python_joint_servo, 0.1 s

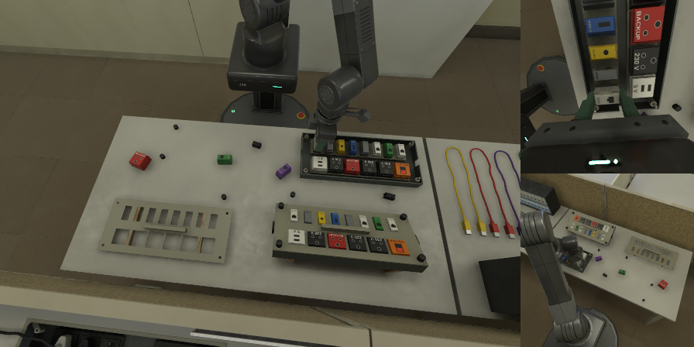R joints -39 40 105 0 35 -51, 417 203 772, 0 0 -100, 100 0 0, 44. Torso joints 380. Base. Camera 843 76 1430, -41 -6 -91, -10 99 -2
arm.servo_j([-0.677, 0.706, 1.829, -0.004, 0.610, -0.890])
arm.gripper.move(0.044)
torso.move(0.380)
base.move(0.000, 0.000, 0.000)

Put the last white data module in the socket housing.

arm.servo_j([-0.677, 0.719, 1.832, -0.004, 0.594, -0.890])
arm.gripper.move(0.032)
